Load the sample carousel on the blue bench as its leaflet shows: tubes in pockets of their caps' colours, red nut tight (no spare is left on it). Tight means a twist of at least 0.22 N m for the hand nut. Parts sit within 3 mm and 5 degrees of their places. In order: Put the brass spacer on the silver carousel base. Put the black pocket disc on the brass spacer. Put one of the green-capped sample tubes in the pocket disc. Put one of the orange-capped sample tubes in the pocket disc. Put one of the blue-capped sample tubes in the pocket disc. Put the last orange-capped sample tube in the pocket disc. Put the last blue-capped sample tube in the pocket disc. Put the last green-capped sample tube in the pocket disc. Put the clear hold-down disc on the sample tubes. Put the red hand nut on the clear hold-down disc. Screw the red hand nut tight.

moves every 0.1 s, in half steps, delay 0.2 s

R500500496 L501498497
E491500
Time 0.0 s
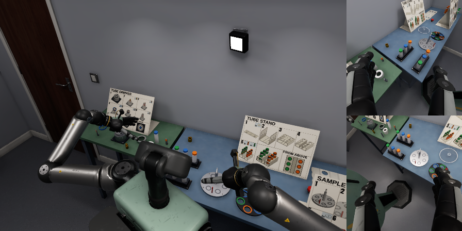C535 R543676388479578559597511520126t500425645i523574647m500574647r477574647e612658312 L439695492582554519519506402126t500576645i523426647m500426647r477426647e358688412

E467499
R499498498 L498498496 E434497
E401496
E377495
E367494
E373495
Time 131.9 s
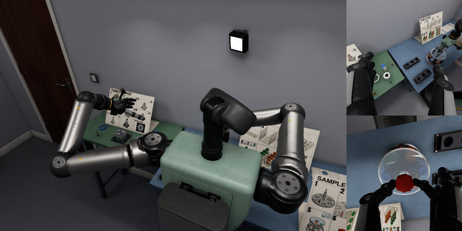C535 R553735457500600500413500549032t500474644i523580645m500525646r477578645e618635435 L446662493572554543547506412126t500576645i523426647m500426647r477426647e392656392

R504498497501516498500e490488501
R504498500501530498500e487476499
R504500500500536500500
R503498499500534500500
R504498500500522500500
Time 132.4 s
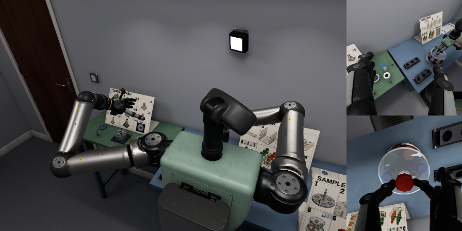C535 R553735457500600500420500560033t500474644i523580645m500525646r477578645e617633435 L446662493572554543547506412126t500576645i523426647m500426647r477426647e392656392

R503500499
hold
hold
R500498496500504500500t500517495m500473490
R502498497500506500500t500506499m500490498
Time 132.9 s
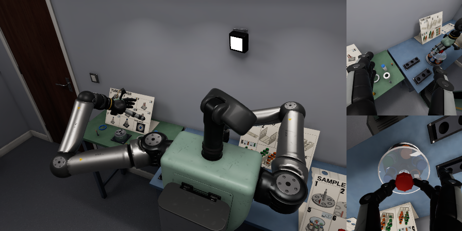C535 R554736458500600500427500569032t500474644i523580645m500525646r477578645e617633435 L446662493572554543547506412126t500576645i523426647m500426647r477426647e392656392

Rt500499500m500500501
R500498496m500501500
R500496496
R499490497t500499499m500500499
R501476498t500497499m500502499e497480496
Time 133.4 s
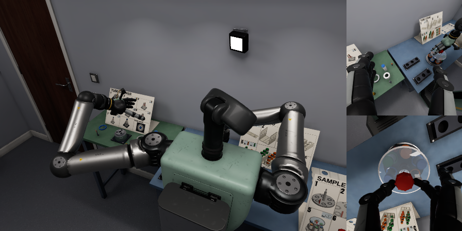C535 R554735457500600500429500570037t500472645i523580645m500527647r477578645e617633435 L446662493572554543547506412126t500576645i523426647m500426647r477426647e392656392

R504460497t500493500i500508496m500507499r500508496e500468491
R514448499504498500500t500489501i500513492m500510500r500514492
R530444503507496499500i500513492m500509500r500516491
R554442510514498499500i500512492r500513491
R574446516522500498500i500511492m500502500r500511492
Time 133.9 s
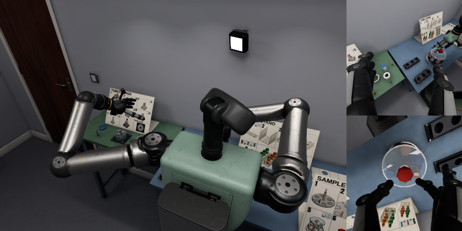C535 R555726458500600502428498570052t500465645i523588640m500535646r477588640e619628432 L445662493572554543547506412126t500576645i523426647m500426647r477426647e392656392

R584448518526500499500i500508493r500507494
R586448518526500499500r500505496
R584450518526500499500i500503497e564476431
R575456517522500498500i500502498
R558466512517500498500
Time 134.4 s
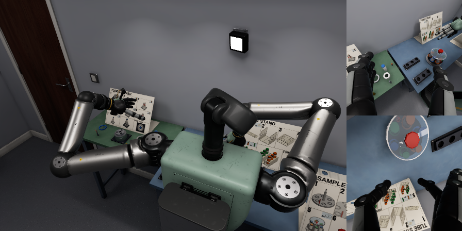C535 R576712464501597523428485568059t500461645i523599633m500538646r477602630e636619418 L446662493572554543547506412126t500576645i523426647m500426647r477426647e392656392

R540476506512500500500
R521486503507500499500
Ri500503498
hold
Ri500504496
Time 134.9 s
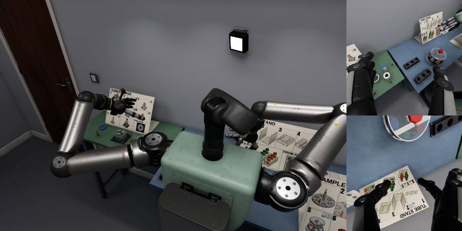C535 R587706467501594534428477565059t500461645i523598633m500538646r477603629e646617405 L446662493572554543547506412126t500576645i523426647m500426647r477426647e392656392

Ri500503497
hold
hold
hold
hold
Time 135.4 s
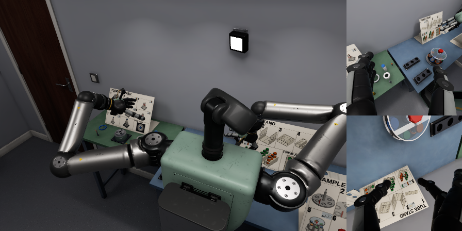C535 R587706467501594534428477565059t500461645i523602630m500538646r477603629e646617405 L446662493572554543547506412126t500576645i523426647m500426647r477426647e392656392

hold
hold
hold
hold
hold
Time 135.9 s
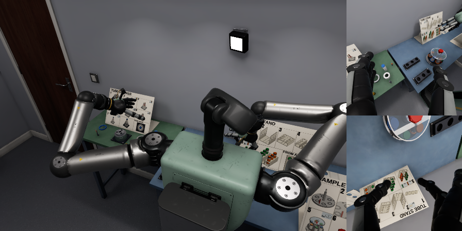C535 R587706467501594534428477565059t500461645i523602629m500538646r477603629e646617405 L446662493572554543547506412126t500576645i523426647m500426647r477426647e392656392

hold
hold
hold
hold
hold
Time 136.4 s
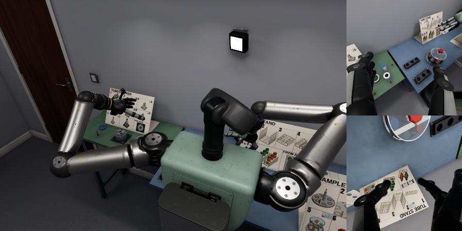C535 R587706467501594534428477565059t500461645i523602629m500538646r477603629e646617405 L446662493572554543547506412126t500576645i523426647m500426647r477426647e392656392

done
